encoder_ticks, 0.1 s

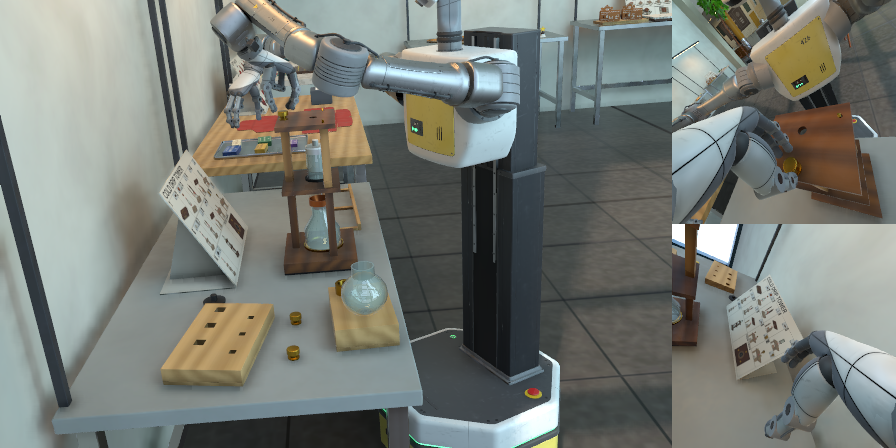R joints -35 87 50 125 99 -66 2, 441 -520 315, 0 0 -100, 92 39 0, 89, tips 10 -1 133, 26 104 135, 7 104 135, -11 44 71. L joints 102 19 -54 77 137 -105 -75, 478 -123 420, 0 0 -100, 99 17 0, 30, tips 15 -26 134, 26 -72 135, 5 -74 135, -11 -44 63. Torso joints 655. Base. Camera 1101 1451 727, -40 -85 -35, -89 45 -7
1652,3041,2612,3465,3172,1296,2067,89,10,-1,133,26,104,135,7,104,135,-11,44,71,3211,2266,1439,2929,3606,850,1195,30,15,-26,134,26,-72,135,5,-74,135,-11,-44,63,655,0,0,2048

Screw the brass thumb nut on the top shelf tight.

1652,3042,2613,3466,3172,1296,2069,89,10,-1,133,26,104,135,7,104,135,-11,44,71,3221,2316,1433,2953,3624,897,1264,41,14,-22,133,25,-79,135,6,-79,135,-11,-44,69,655,0,0,2048
